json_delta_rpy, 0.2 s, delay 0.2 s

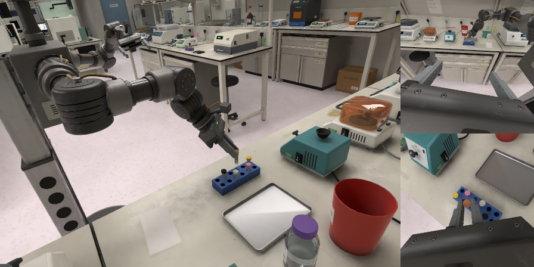R 439 -687 100, 45 -42 -79, -68 -73 0, 16. L 453 48 328, 0 -94 -33, -98 6 -17, 110. Camera 48 -1164 512, 44 76 -48, 83 -55 -10

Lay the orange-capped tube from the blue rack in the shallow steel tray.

{"right": {"position": {"x": -0.4, "y": 0.0, "z": -0.2}, "rotation": {"roll": 0.0, "pitch": 0.0, "yaw": -0.3}, "grip": 0.11}}
